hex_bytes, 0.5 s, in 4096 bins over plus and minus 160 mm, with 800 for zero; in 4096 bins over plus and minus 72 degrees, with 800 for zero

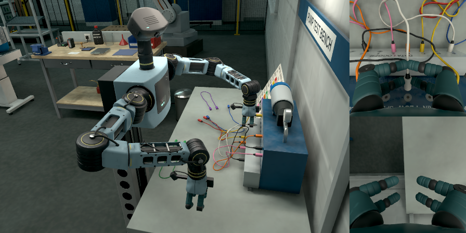R 34 733 661, 0 100 0, 27 0 96, 29, tips 19 -22 109, 19 23 109, -19 23 109, -19 -23 109. L 329 773 1193, 0 100 0, 27 0 96, 0, tips 19 4 108, 19 -5 107, -19 -12 108, -19 12 108. Base. Camera 917, -3 50 87, 100 6 0

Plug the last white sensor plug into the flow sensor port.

800800800800800800BCC8008008008008008008008008008008008006CC8097F8800800800FFF800800800800800800800800800800800800800800800
